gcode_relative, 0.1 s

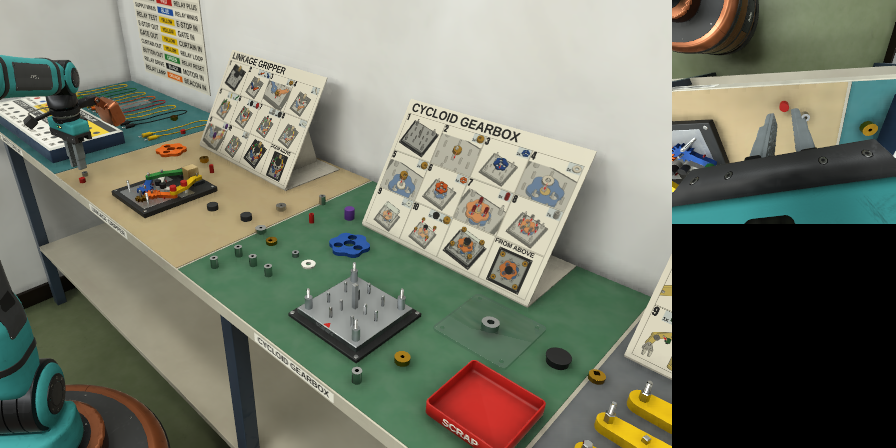R 533 281 905, 0 0 -100, 16 99 0, 22. Base. Camera -370 -927 1498, 77 39 -50, 45 -89 0

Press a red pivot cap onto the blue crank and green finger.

G91 G1 X0.3 Y0.5 Z-8.0 A0.0 B0.0 C0.0 S26.3
